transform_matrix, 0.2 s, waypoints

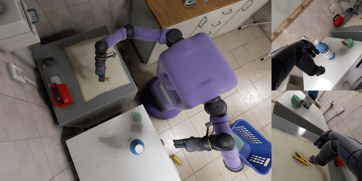R 637 -239 84, 11 5 -99, 49 87 9, 37, tips 17 14 106, 26 66 107, 7 66 107. L 428 312 242, 25 -7 -96, -93 25 -26, 44, tips 17 -10 105, 26 -70 107, 7 -70 107. Camera 689 118 990, -22 -19 -96, -89 44 12
right matrix: -0.865 0.489 0.109 0.637 0.496 0.867 0.045 -0.239 -0.073 0.094 -0.993 0.084; gripper: 0.037; thumb: 0.017 0.014 0.106; index: 0.026 0.066 0.107; middle: 0.007 0.066 0.107
left matrix: -0.259 -0.932 0.255 0.428 -0.966 0.250 -0.068 0.312 0.000 -0.263 -0.965 0.242; gripper: 0.044; thumb: 0.017 -0.010 0.105; index: 0.026 -0.070 0.107; middle: 0.007 -0.070 0.107

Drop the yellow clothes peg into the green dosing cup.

right matrix: -0.876 0.481 0.033 0.644 0.482 0.873 0.074 -0.267 0.006 0.081 -0.997 0.078; index: 0.026 0.067 0.107; middle: 0.007 0.067 0.107
left matrix: -0.259 -0.932 0.254 0.428 -0.966 0.250 -0.067 0.312 -0.001 -0.263 -0.965 0.242; thumb: 0.017 -0.010 0.106
